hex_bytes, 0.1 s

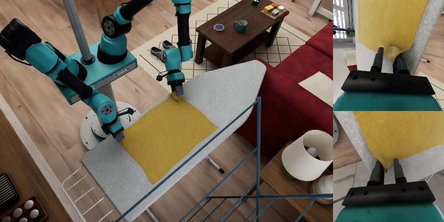R -221 1097 582, 23 94 -25, 63 -34 -70, 26. L 64 1094 831, 19 63 -75, -45 74 50, 26. Camera 2008, 0 83 55, 100 0 0

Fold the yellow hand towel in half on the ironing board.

7F87E37F7800800800B9580D8127DC800800800B95
